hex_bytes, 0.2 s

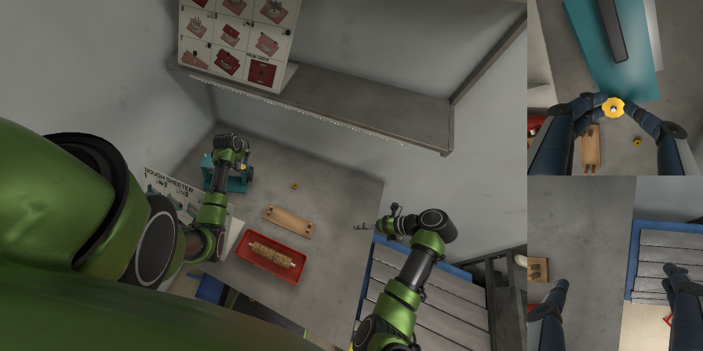R 427 805 260, 8 98 16, 96 -3 -27, 126, tips 0 -75 146, 12 74 147, -12 74 147. L -97 815 573, 0 100 0, 49 0 87, 20, tips 0 19 144, 12 -18 146, -12 -19 146. Base. Head 26 57. Camera 1834, 0 84 54, 100 0 0

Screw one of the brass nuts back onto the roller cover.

80080080080080080000080080080080080080080080080080080080080C7FB93FF55800800800800800800800800800800800800800800
